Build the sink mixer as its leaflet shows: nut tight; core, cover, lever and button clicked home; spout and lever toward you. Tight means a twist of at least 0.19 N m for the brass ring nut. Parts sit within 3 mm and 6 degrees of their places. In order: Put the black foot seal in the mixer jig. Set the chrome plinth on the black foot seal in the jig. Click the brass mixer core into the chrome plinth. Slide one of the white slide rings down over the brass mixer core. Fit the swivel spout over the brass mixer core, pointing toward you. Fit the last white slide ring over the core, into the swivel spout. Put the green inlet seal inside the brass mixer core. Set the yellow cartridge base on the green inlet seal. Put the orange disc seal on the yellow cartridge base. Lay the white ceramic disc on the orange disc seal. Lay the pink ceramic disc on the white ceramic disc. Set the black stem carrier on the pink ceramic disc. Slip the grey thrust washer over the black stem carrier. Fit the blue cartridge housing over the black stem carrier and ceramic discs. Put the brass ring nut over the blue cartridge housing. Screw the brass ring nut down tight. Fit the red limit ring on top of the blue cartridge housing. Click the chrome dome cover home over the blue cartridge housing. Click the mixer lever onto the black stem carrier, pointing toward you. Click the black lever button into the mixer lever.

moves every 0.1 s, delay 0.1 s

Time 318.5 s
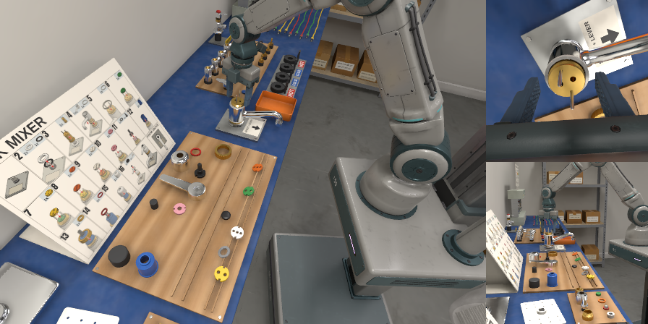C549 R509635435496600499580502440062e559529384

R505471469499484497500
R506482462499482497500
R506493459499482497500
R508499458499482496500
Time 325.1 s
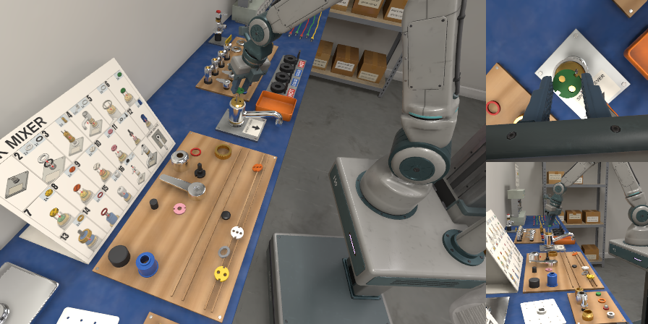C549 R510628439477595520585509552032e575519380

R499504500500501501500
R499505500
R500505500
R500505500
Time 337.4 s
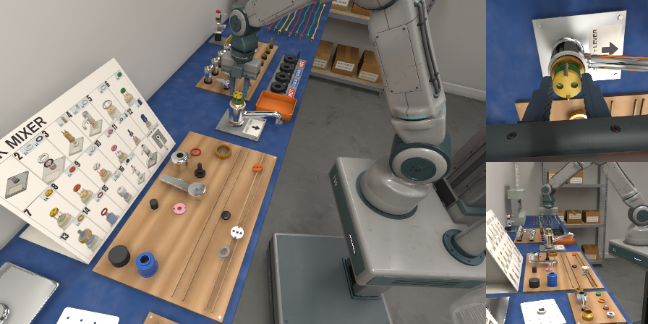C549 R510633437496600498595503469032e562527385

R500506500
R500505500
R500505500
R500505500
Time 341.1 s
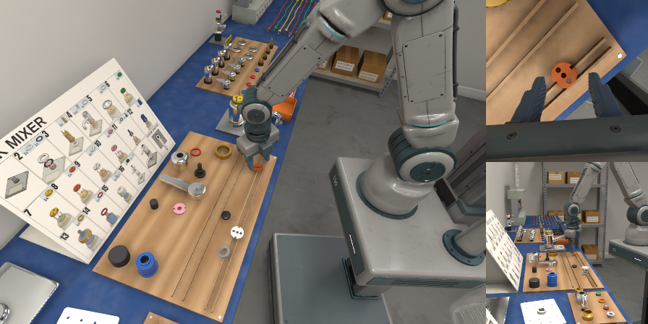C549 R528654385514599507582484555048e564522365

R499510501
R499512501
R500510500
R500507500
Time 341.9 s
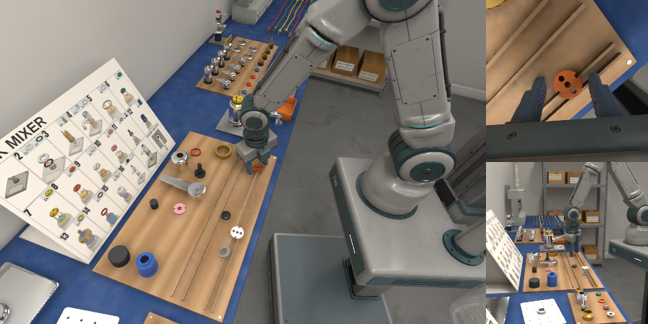C549 R528659386514599507582484555048e559525366

hold
R500500500
hold
hold
R500500500500500500493
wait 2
R500492500
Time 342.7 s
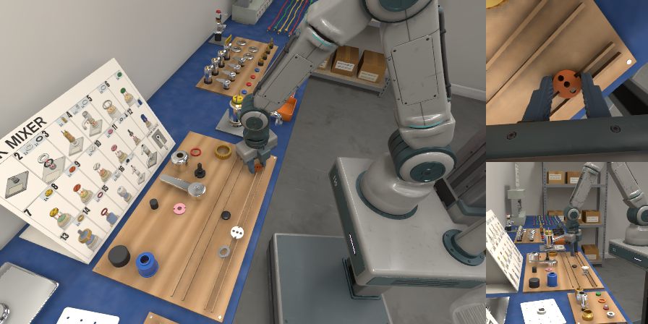C549 R528659386514599507582484555032e559525366

R500483502
R497473509501500502500
R494467518501500504500
R490465528502500505500
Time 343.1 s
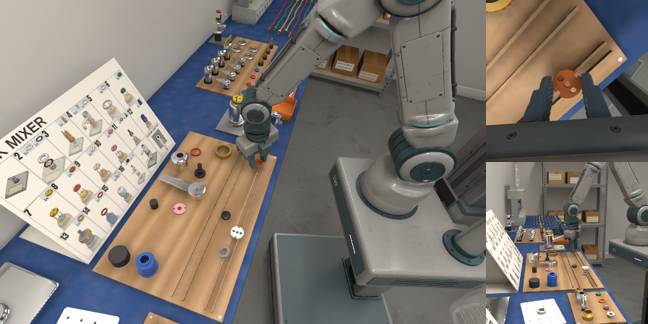C549 R527653387513599507582485555032e564522365

R487466536502501507500
R485469541503501508500
R485471543503501509500
R485474544503501509500
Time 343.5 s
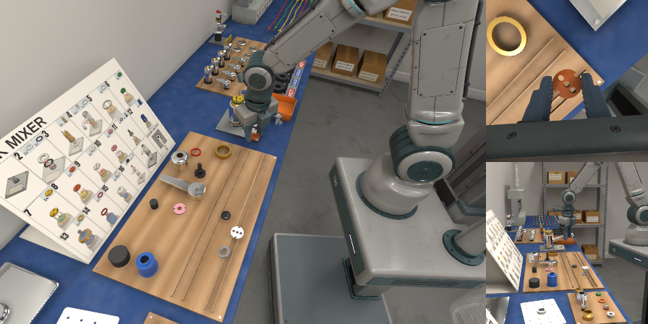C549 R522638402503599510584491554032e574517368

R485476545503501509500
R484478546503501509500
R483481546504501510500
R484487544504501510500
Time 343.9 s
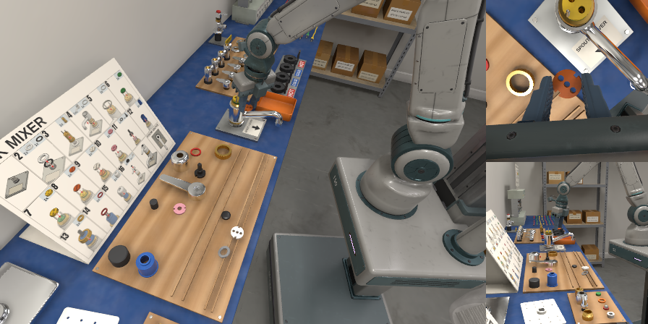C549 R516628421491598515585500553032e578516372

R486493539503500508500e498505518
R490501528502500506500
R494508516
R497510505501500502500
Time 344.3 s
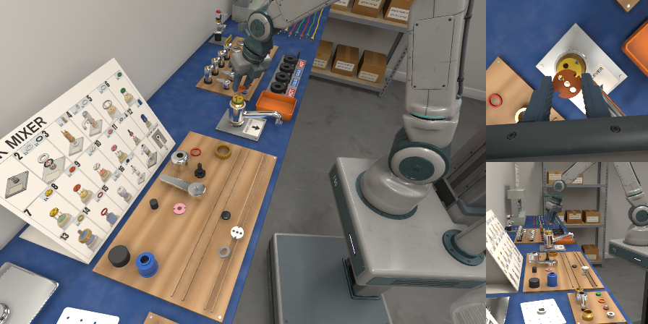C549 R511625438479596519585508552032e577518379

R499507501
R501504500
hold
hold
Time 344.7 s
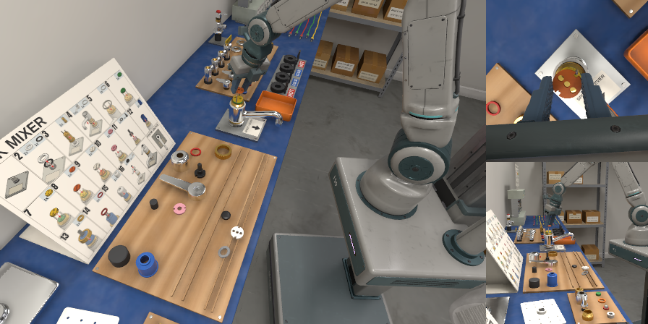C549 R510628439478595520585509552032e576519381

hold
R500501499500500499500
R500503499
R500505499499500499500
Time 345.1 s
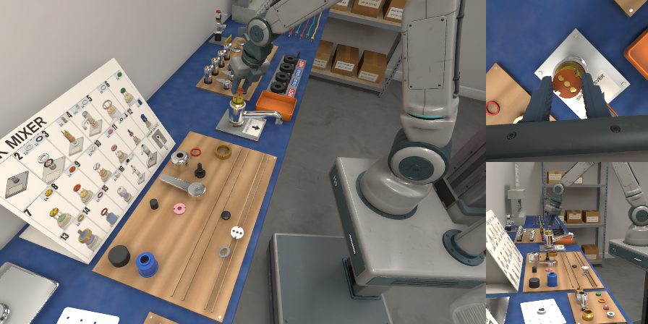C549 R510629439478596520585508552032e575519381

R500506500
R500505500
R500506499
R500507499
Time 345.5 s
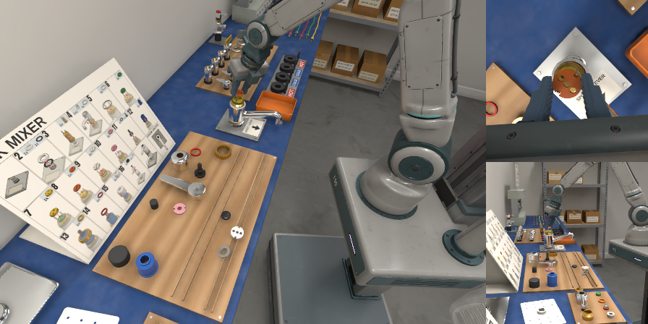C549 R510631439479596519585508552032e574520381

R500507499
R500506499
R500506499
R501506499
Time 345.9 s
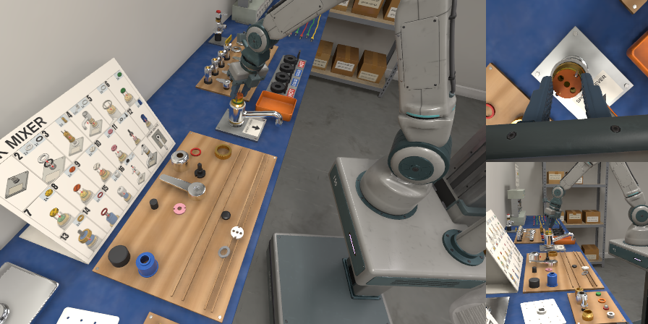C549 R510633439479596519585508552032e573521382

R501506499
R501504500
hold
hold
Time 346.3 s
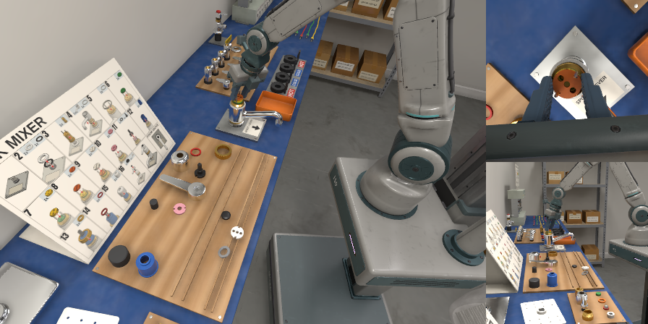C549 R510635439479596519585508553032e572521383

R500502499
hold
R500500500500500500500
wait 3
R500500500500500500514
R500500500500500500510
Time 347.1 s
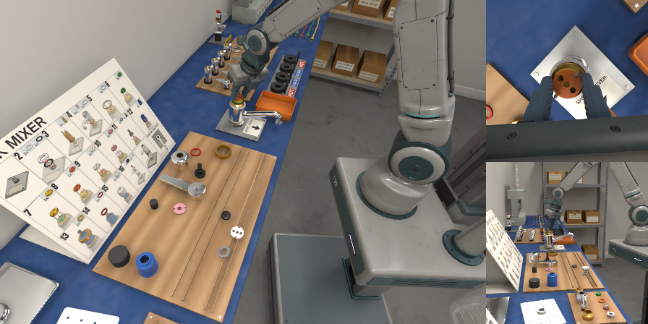C549 R510635439479596519585508553032e572521383

hold
hold
R500496500
R500489500
R501482495500501499500
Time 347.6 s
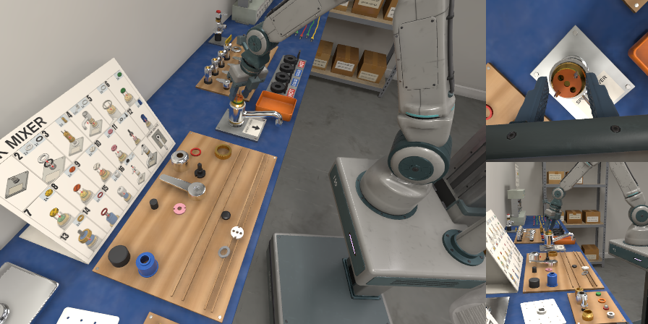C549 R510634439479596519585508553042e573521383

R502477483499503499500
R502477468498506499506
R503486456497509498500
R503497449497511497500
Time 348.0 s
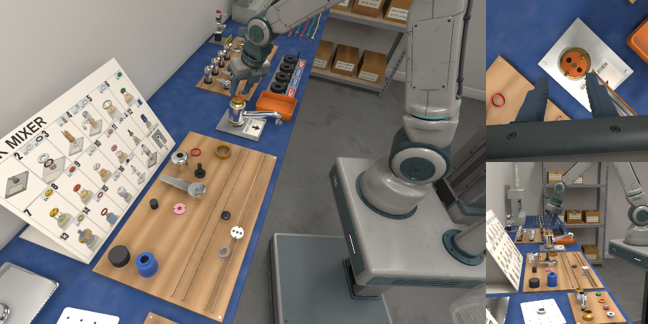C549 R510624429481596519588508547048e578516373

R503503446496512496500
R503504446496513497500
R503505447496513497500
R503507447496512498500
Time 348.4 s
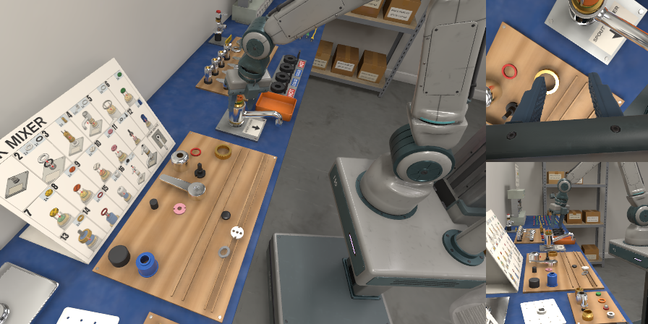C549 R511625409488598517595507532048e580515366

R503509446496512498500
R503510446496512498500
R503511447495512498500
R503513447495512499500
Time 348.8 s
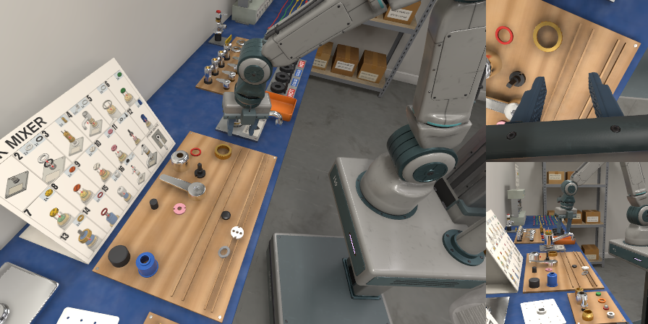C549 R512629385493599513599505514048e579514360

R503514447495512499500
R502514447495512499500
R503515448495512499500
R503517448495512499500
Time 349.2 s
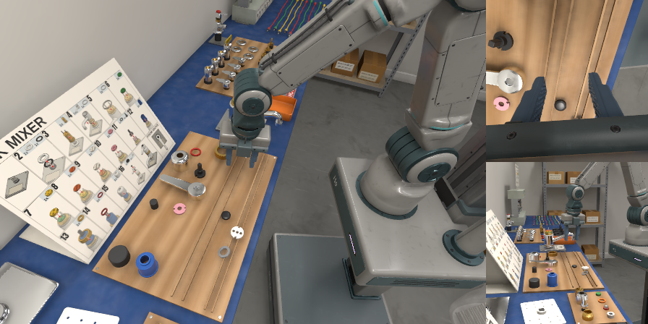C549 R512634362497600507600504495048e576516354

R503520449495512499500
R502522452496511500500
R502523456496510500500
R502522464497508500500
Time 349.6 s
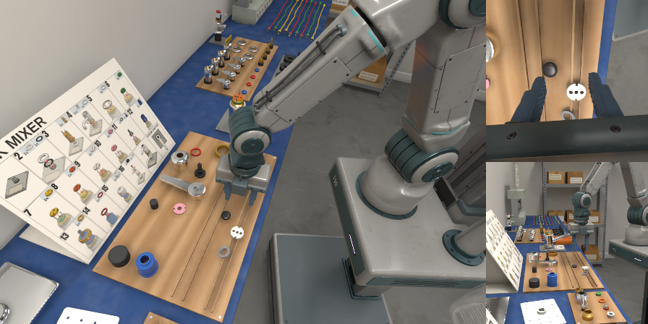C549 R513643339498600501597502477048e570519347

R501520478498504500500e486509492
R500517491
R500512498
R499507499
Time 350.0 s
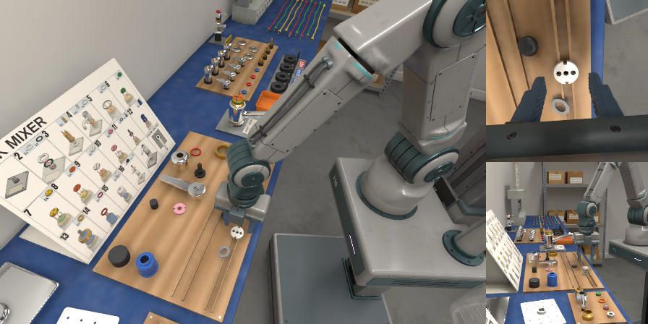C549 R513652328498600499595501470048e563523342

R500503500
R500501501
hold
hold
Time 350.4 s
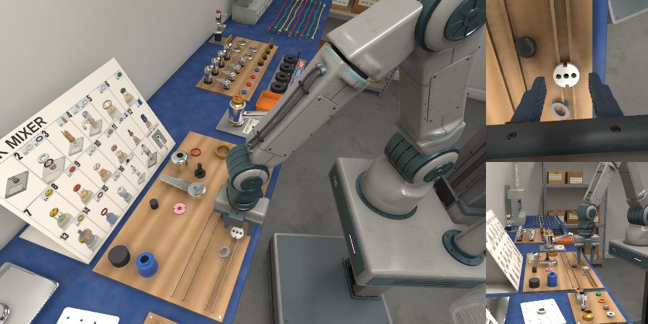C549 R513653328498600498595501470048e563524342

R500505500500501501500
R500510500
R500512500
R499510500
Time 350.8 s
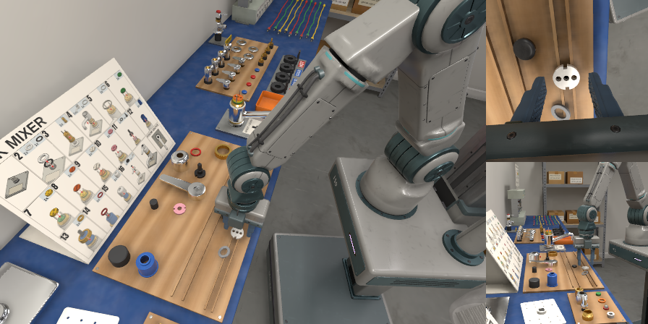C549 R513656328497600498595502469048e561525341

R500507500
R500504500
R500502500
hold
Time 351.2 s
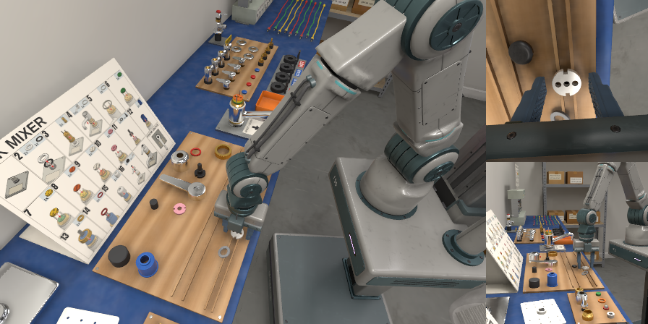C549 R513659328497600498595502469048e559526340

R500500500500500500478
hold
hold
hold
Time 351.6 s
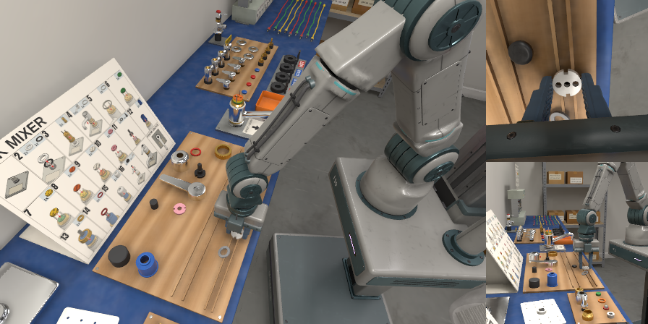C549 R513659328497600498595502469032e559526340

R500499500500500500493
R500492500500500500504
R500484503
R499475515
R498470528
